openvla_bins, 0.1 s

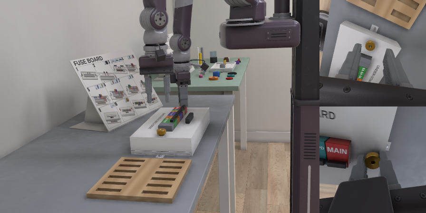R 89 -16 1572, 6 97 23, -10 -22 97, 25. L -4 -25 1202, 6 97 23, -100 5 5, 40. Base. Camera 427, -6 -97 -22

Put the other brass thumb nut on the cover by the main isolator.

128 128 128 130 154 133 0 128 128 128 128 128 128 110 128 128 128
